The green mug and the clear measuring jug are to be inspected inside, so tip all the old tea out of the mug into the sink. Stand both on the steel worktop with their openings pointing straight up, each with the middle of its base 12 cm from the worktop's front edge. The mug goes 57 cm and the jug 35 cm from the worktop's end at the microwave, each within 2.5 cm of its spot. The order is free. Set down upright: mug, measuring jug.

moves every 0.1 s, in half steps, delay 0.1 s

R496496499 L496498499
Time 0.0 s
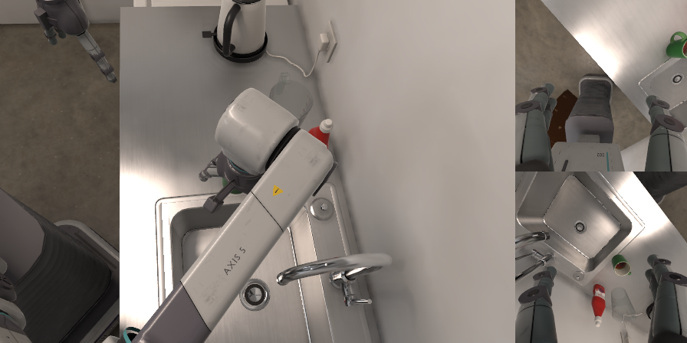C566 R508646299500600500420500560126t500425646i512574647m488574647e460603218 L427648370500600500580499440126t500575645i512426647m488426647e343625395

R496490499e497486506 L496490499
R494474497e486460506 L494474497e503482491
R493454496501500499500e478434509 L493454496501500499500e500464486
R493446496e478428512 L493448496e500456483
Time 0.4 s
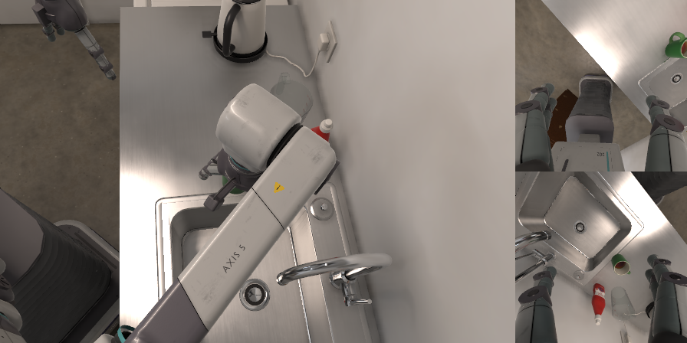C566 R508643299500600500420500560126t500425646i512574647m488574647e458599218 L427644370500600500580500440126t500575645i512426647m488426647e343623394

R496450499e482432516 L496450499e501456484
R499462501e489440517 L499464501e503464486
R501478504e493452516 L501478504e503476491
R501494504 L500494506
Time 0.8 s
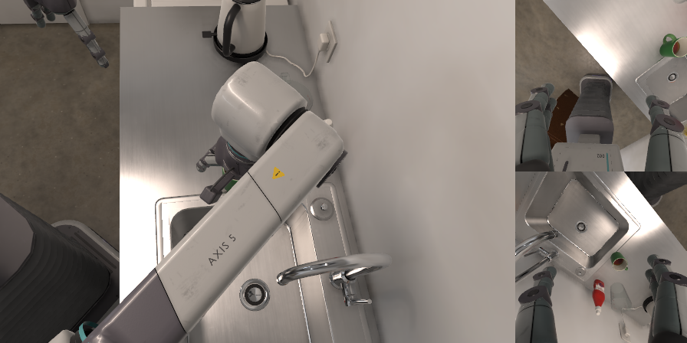C566 R507633298501600500420500560126t500425646i512574647m488574647e454585220 L426635370501600500580500440126t500575645i512426647m488426647e343614391

hold
R497498500500500500500 L497500500
L496494499500500500500
L494494497
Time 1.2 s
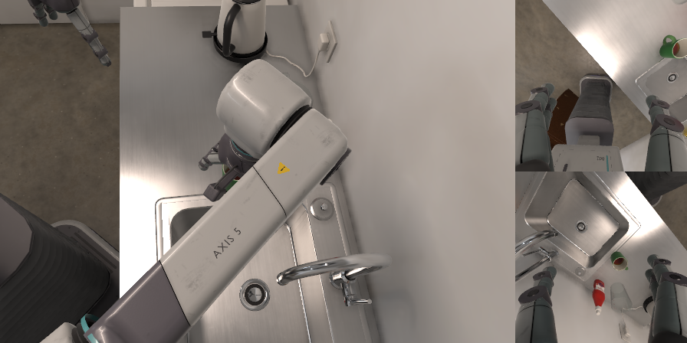C566 R508634299500600500420500560126t500425646i512574647m488574647e453582221 L427635371500600500580500440126t500575645i512426647m488426647e343613391

R493500499501500499500t500505500i500495500m500495500
R489512503506498497500t500510500i500490500m500490500e515520484
R487532507514496494500t500505502i500498501m500498501e523542461
R485558513524492490500t500511503i500493502m500493502
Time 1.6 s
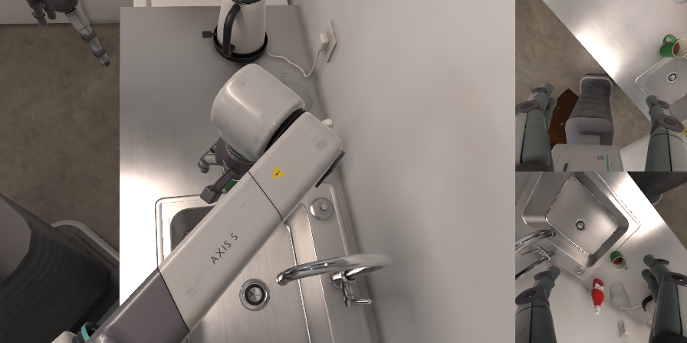C566 R507636299502600503420499559117t500432646i512566647m488566647e454584219 L426635371500600500580500440126t500575645i512426647m488426647e343613391

R479584516532490487500t500501499i500497499m500497499
R474600522539488482500i500498499m500498499
R469610526543488481500t500498497i500500498m500500498
R468612530545486479500t500501500i500499500m500499500
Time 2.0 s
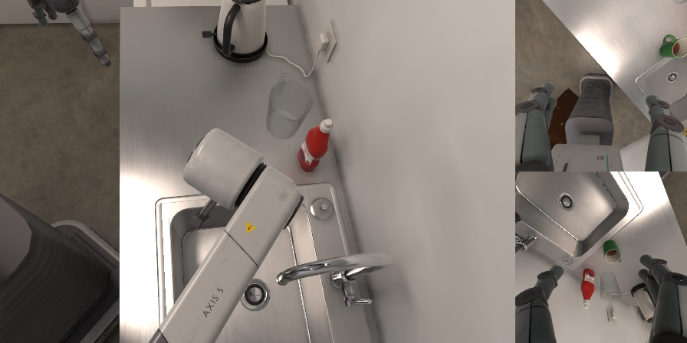C566 R504655304511596527415495553112t500435646i512564647m488564647e458598204 L427635370500600500580500440126t500575645i512426647m488426647e343613391

R468614533543486478500t500513503i500489502m500489502
R470618535543488478500t500502500i500499500m500499500
R475618529542490477500t500510501i500493501m500493501
R482622524543490475500t500495498i500504498m500504498
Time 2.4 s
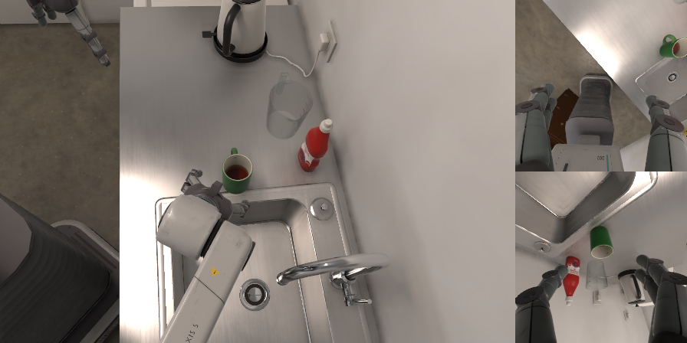C566 R498679312520580556410493542101t500441647i512559648m488559648e456613192 L427635370500600500580500440126t500575645i512426647m488426647e342613391

R488612519539490477500i500503499m500503499
R495592511531494480500e529520519
R499570507524496484500e533506532
R500554506520496488500e530512529
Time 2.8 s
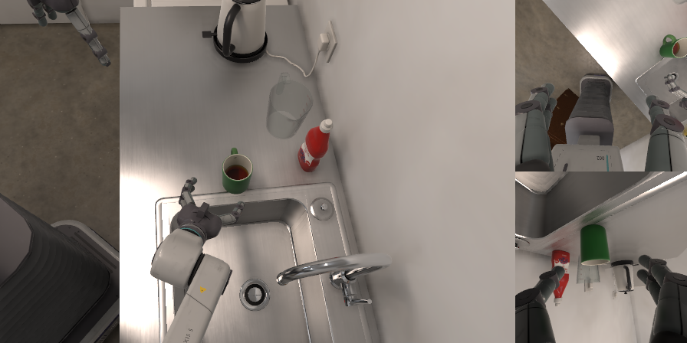C566 R496700316528559576407498536107t500437646i512561647m488561647e459619192 L427635370500600500580500440126t500575645i512426647m488426647e343613391

R500544506515498490500
R506526500508502491500
R500508500504500496500
hold
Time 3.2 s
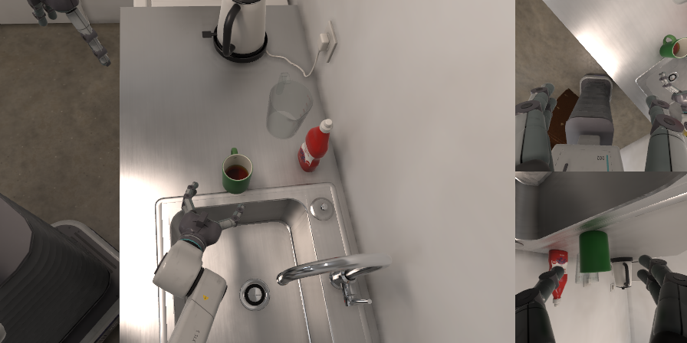C566 R497708317530550581406500534107t500437645i512561647m488561647e464621197 L427635371500600500580500440126t500575645i512426647m488426647e343613391

hold
hold
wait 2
R494494500
hold
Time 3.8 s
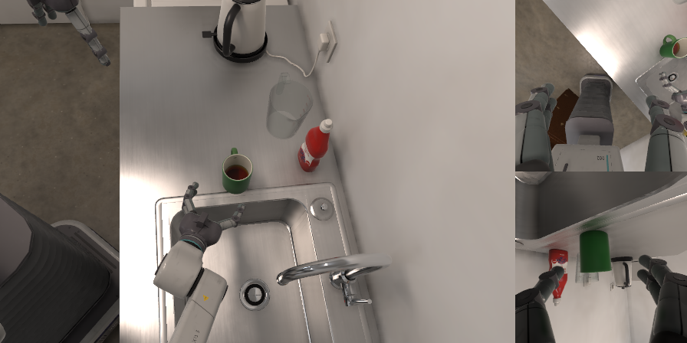C566 R497708317530550581406500534107t500437645i512561647m488561647e464622197 L427635371500600500580500440126t500575645i512426647m488426647e343613391

hold
hold
R504500507501500499500
R513506515504500499500
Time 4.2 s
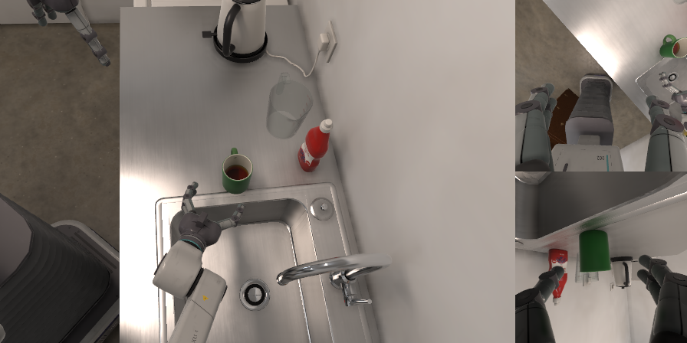C566 R497708317530550581406500534107t500437645i512561647m488561647e464621197 L427635370500600500580500440126t500575645i512426647m488426647e343613391

R522516529504500499500
R528522540504500499500
R531528552504500499500
R531530560504500499500
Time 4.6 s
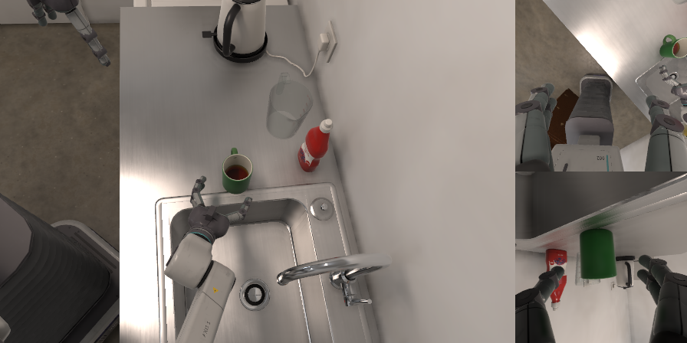C566 R503712324530547583406500534107t500437645i512561647m488561647e468630199 L427635370500600500580500440126t500575645i512426647m488426647e343613391

R527528559
R521522553501500499500
R513516538
R508508524
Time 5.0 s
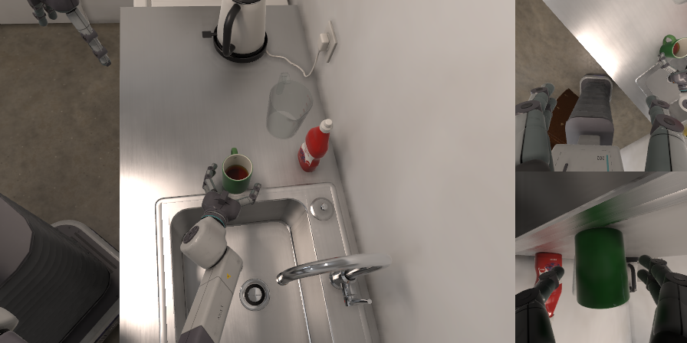C566 R508718336529546584406499533107t500437645i512561647m488561647e472648204 L427635371500600500580500440126t500575645i512426647m488426647e343613391

R502502510
hold
hold
hold
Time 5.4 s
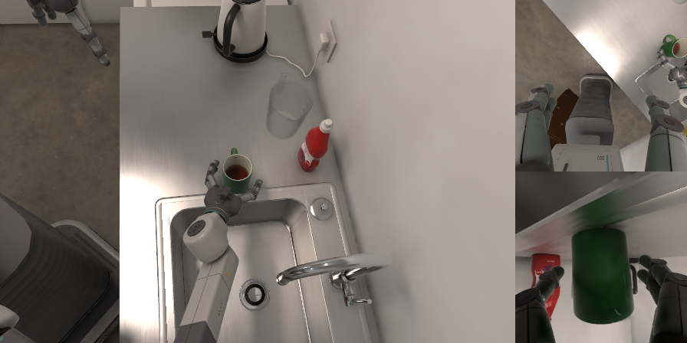C566 R509719338530545584406500533107t500437645i512561647m488561647e473652206 L427635370500600500580500440126t500575645i512426647m488426647e342613391

R497496500t500505500i500498500m500498500
Rt500511500i500492500m500492500
Rt500513500i500489500m500489500
Ri500489500m500489500
Rt500505500i500489500m500489500
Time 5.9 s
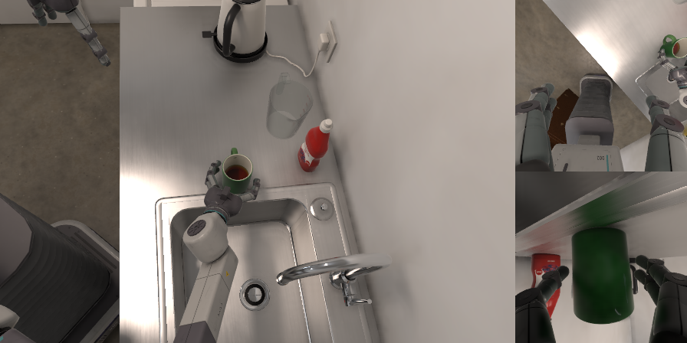C566 R509719338530546584406500534091t500446645i512555647m488555647e473652206 L427635370500600500580500440126t500575645i512426647m488426647e343613391

Rt500503500i500488500m500488500
Rt500504500i500488500m500488500
Rt500507500i500500499m500501500
Rt500498500i500500499m500500499
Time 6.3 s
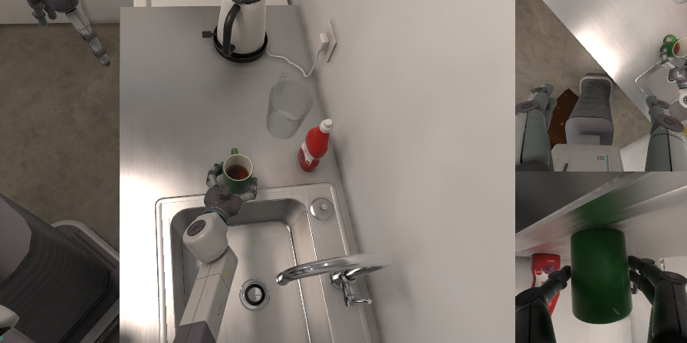C566 R509719338530546584406500533074t500452645i512542647m488543647e473652206 L427635370500600500580500440126t500575645i512426647m488426647e343613391

Rt500508500i500493499m500492499
Rt500517499i500483499m500482498
Rt500526496i500478497m500478497
Ri500480497
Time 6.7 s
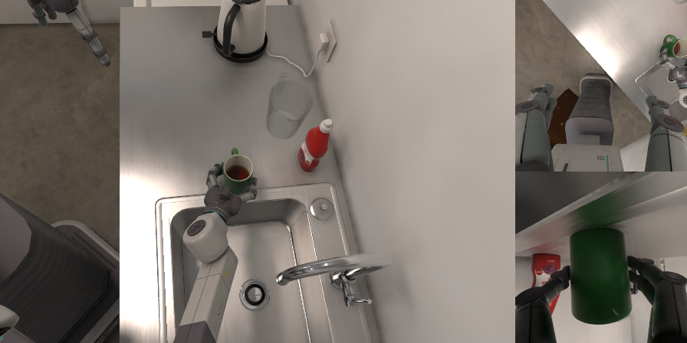C566 R509719338530546584406500534071t500453646i512541646m488542646e473652206 L427635370500600500580500440126t500575645i512426647m488426647e343613391

Rt500529495i500477496m500477496
Rt500528495
hold
hold
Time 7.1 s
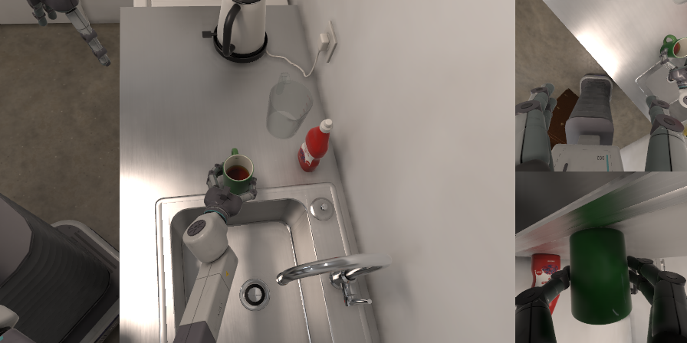C566 R509719338530546584406500533070t500454645i512540646m488541646e473652206 L427635370500600500580500440126t500575645i512426647m488426647e343613391

hold
hold
hold
R497494497
hold
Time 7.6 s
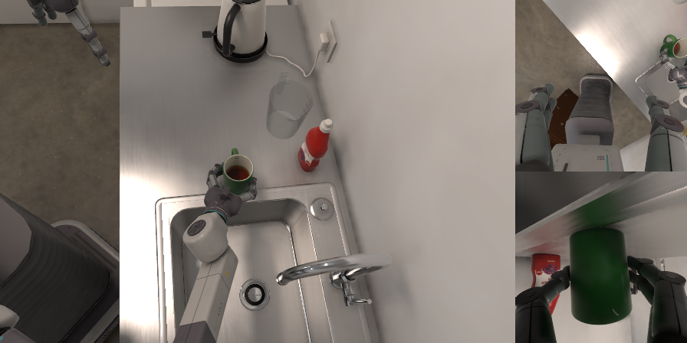C566 R509719338530546584406500534070t500454645i512540646m488541646e473652206 L427635370500600500580500440126t500575645i512426647m488426647e343613391

hold
hold
R497488497
R498478490
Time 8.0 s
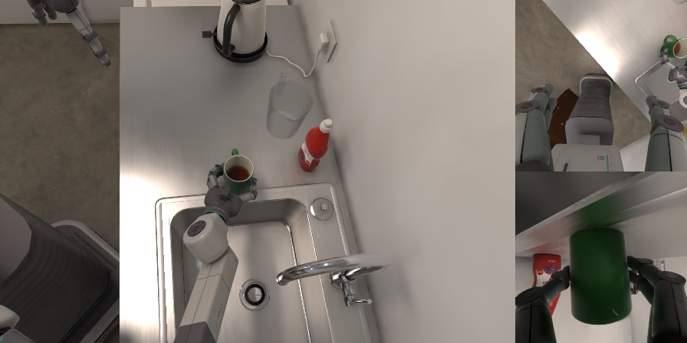C566 R509719338530546584406500534070t500454645i512540646m488541646e473652206 L427635370500600500580500440126t500575645i512426647m488426647e343613391

R500462480500502500500
R499454466500504500500
R500452445500510500500
R506460425500518500500e478410474
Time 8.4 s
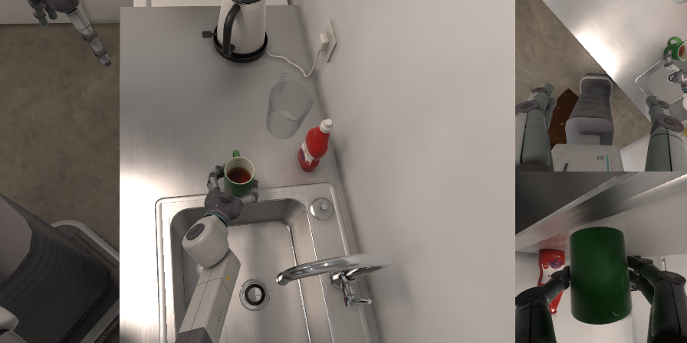C566 R510714334531546583406500535070t500454645i512540646m488541646e472645203 L427635370500600500580500440126t500575645i512426647m488426647e342613391

R511472408500528500500
R511486399499532501500
R512490392500536500500
R511492388500538500500
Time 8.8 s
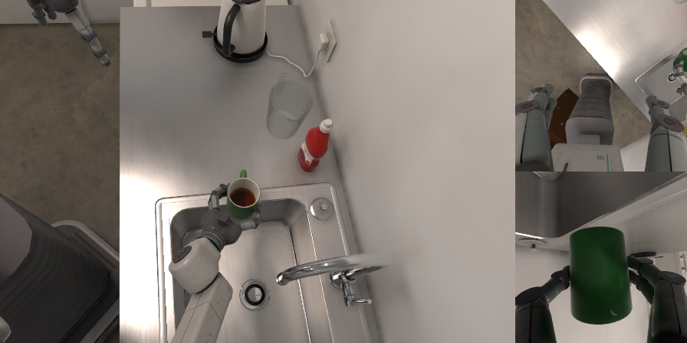C566 R513709315545547576414499551070t500454645i512540646m488541646e466625198 L427635370500600500580500440126t500575645i512426647m488426647e343613391

R512494387499540499500
R515494387500540497500
R516498394501536499500
R514498411501530499500
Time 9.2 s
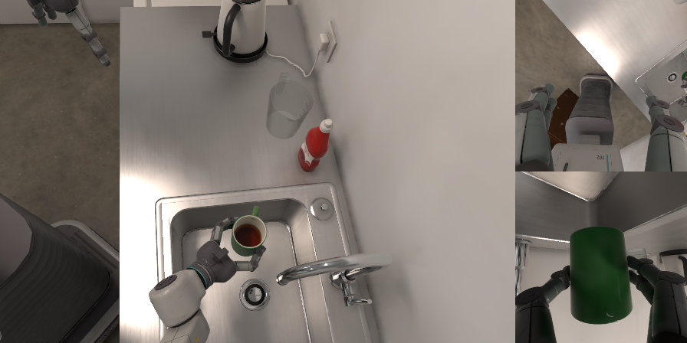C566 R516708292565547561432500573070t500454645i512540646m488541646e459610197 L427635370500600500580500440126t500575645i512426647m488426647e343613391

R509498436501520499500
R503498459501514499500
R502496480
hold
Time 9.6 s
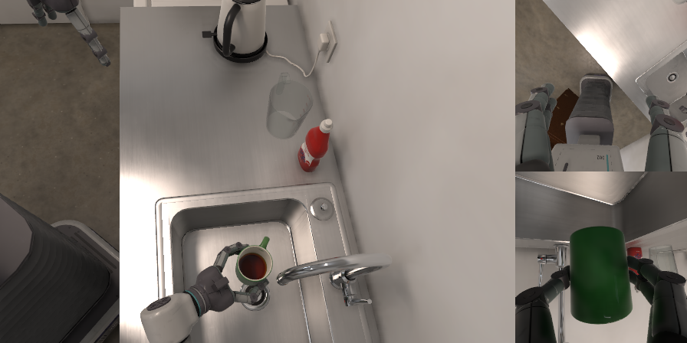C566 R519709277574545550444499583070t500454645i512540646m488541646e456605196 L427635370500600500580500440126t500575645i512426647m488426647e343613391

hold
hold
R494494500494498494500
R494496500487496490500
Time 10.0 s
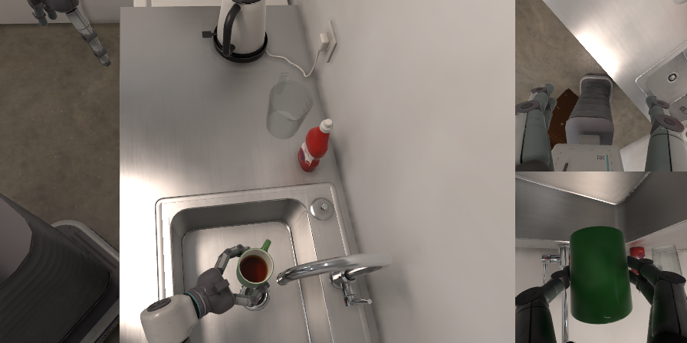C566 R519709276574545549445500584070t500454645i512540646m488541646e456605197 L427635370500600500580500440126t500575645i512426647m488426647e343613391

R496496501476494485500
R496496501466490478500e522494526
R494498503458488471500
R494498503451486467500
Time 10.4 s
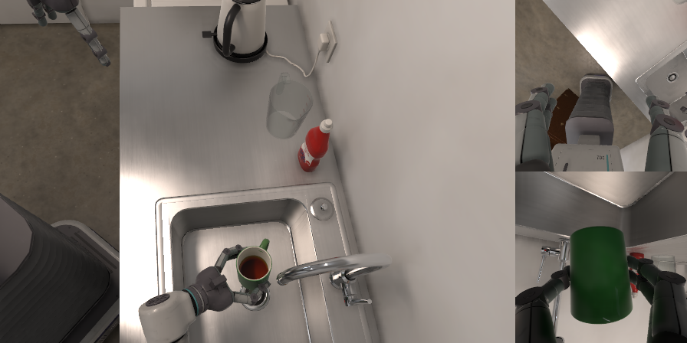C566 R519709276577545545442518580070t500454645i512540646m488541646e458604200 L427635370500600500580500440126t500575645i512426647m488426647e343613391

R493500502451486467500
R494496500451486467500e523506531
R494496500453486468500
R497496500456486471500
